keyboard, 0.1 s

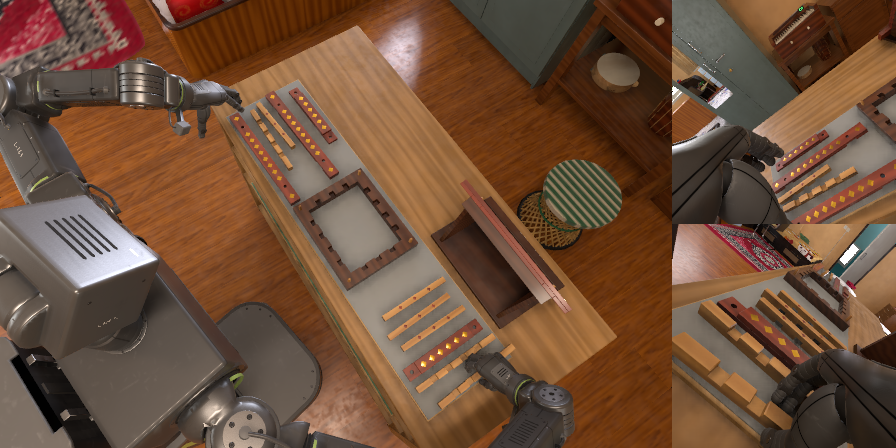R 313 1016 27, -5 100 -4, -58 0 82, 22, tips 13 22 104, 20 57 105, 5 56 106, -8 34 56, -18 33 50. L -246 748 523, 0 100 0, -74 0 -68, 81, tips 13 10 103, 18 -89 104, 3 -90 105, -11 -90 102, -24 -88 86. Base. Camera 1041, -1 93 36, 100 1 0

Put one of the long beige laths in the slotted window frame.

R> x7 thumb 0 2 0 index -1 -2 -1 middle 0 -1 -1
